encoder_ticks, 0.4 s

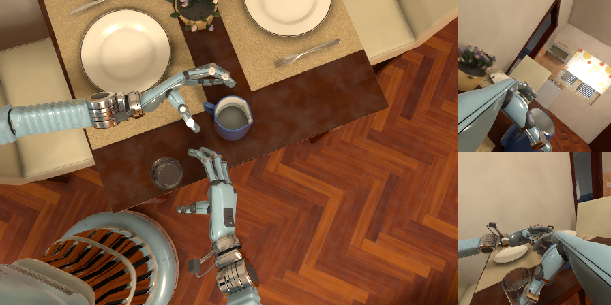R joints -9 92 -20 126 -131 -12 -107, 419 -193 137, -6 79 -61, 98 17 12, 108, tips 16 23 126, 25 155 127, 6 155 127, -12 156 123, -28 155 104. L joints 54 29 -57 84 20 -6 111, 602 -168 146, -22 -95 -24, -97 23 -4, 108, tips 16 -23 127, 25 -155 127, 7 -156 128, -11 -156 122, -27 -152 106. Torso joints 330. Camera 399 -297 1148, 12 5 -99, 40 -92 0
1948,3091,1818,3481,552,1911,835,108,16,23,126,25,155,127,6,155,127,-12,156,123,-28,155,104,2659,2374,1400,3006,2277,1982,3315,108,16,-23,127,25,-155,127,7,-156,128,-11,-156,122,-27,-152,106,330

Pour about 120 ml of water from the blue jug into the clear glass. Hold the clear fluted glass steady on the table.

1886,3161,1887,3486,593,1867,852,108,16,23,126,25,155,128,6,156,127,-12,156,122,-28,156,103,2693,2448,1422,3124,2328,1905,3334,108,16,-23,126,25,-155,127,7,-156,128,-11,-156,122,-28,-155,103,330
